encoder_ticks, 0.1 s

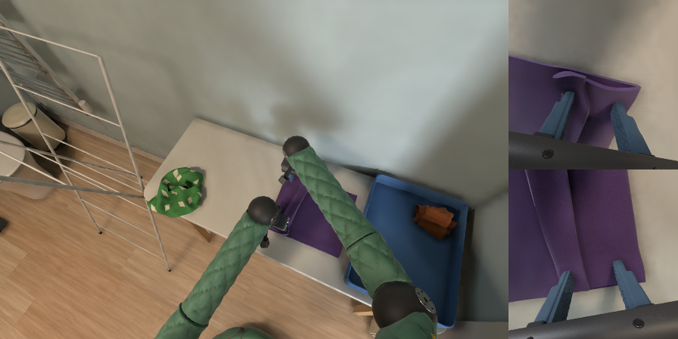R joints 48 6 -66 63 40 -89 50, 827 67 22, 1 -11 -99, -1 99 -11, 50. L joints 0 -3 -13 106 1 -92 12, 639 77 23, 22 -12 -97, 3 99 -12, 47. Torso joints 934. Base. Camera 368 -44 953, 41 27 -87, 43 -90 -8
2589,2122,1296,2768,2508,1036,2614,50,2051,2016,1901,3249,2062,1001,2186,47,934,0,0,2048

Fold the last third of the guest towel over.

2588,2121,1296,2766,2508,1037,2614,51,2051,2017,1900,3247,2059,1000,2186,47,933,0,0,2048
